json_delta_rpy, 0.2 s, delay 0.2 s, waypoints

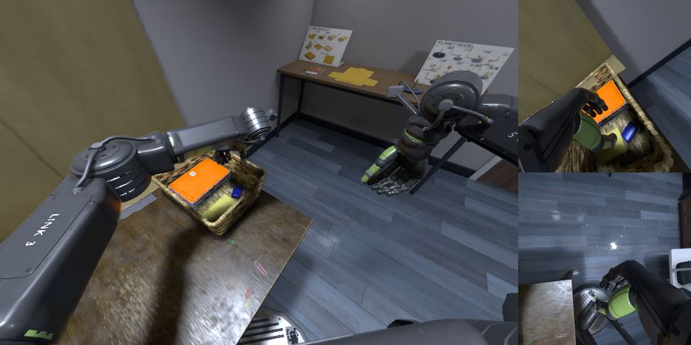R 368 -333 1000, -5 59 -81, 7 -81 -59, 24, tips 15 27 124, 21 67 126, 5 67 125, -13 67 122, -28 69 109. L 578 5 917, 0 0 -100, -71 -70 0, 48, tips 15 -15 124, 21 -78 125, 4 -78 126, -13 -78 122, -28 -80 109. Base. Head -8 46. Camera 103 -14 1350, 69 -9 -72, -14 -99 0

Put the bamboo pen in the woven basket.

{"right": {"position": {"x": 0.3, "y": -0.2, "z": -0.1}, "rotation": {"roll": -0.3, "pitch": -0.1, "yaw": 0.2}, "grip": 0.26, "thumb": {"thumb_x": -0.2, "thumb_y": -0.4, "thumb_z": -0.1}, "index": {"index_x": -0.1, "index_y": 0.6, "index_z": -0.1}, "middle": {"middle_x": 0.0, "middle_y": 0.3, "middle_z": 0.0}, "ring": {"ring_x": -0.2, "ring_y": -0.2, "ring_z": -0.3}, "little": {"little_x": -0.2, "little_y": -0.5, "little_z": 0.0}}, "left": {"position": {"x": -27.2, "y": 49.6, "z": 26.3}, "rotation": {"roll": -2.3, "pitch": 1.8, "yaw": 14.7}, "grip": 0.35, "thumb": {"thumb_x": 0.1, "thumb_y": -7.3, "thumb_z": 0.0}, "index": {"index_x": 0.0, "index_y": 8.7, "index_z": 0.0}, "middle": {"middle_x": 0.0, "middle_y": 8.7, "middle_z": 0.0}, "ring": {"ring_x": 0.0, "ring_y": 8.6, "ring_z": 0.1}, "little": {"little_x": -0.1, "little_y": 8.3, "little_z": 0.0}}, "base": {"forward": 0.1, "left": -0.4, "turn_left": -0.1}, "head": {"pan": 0.1, "tilt": 0.0}}
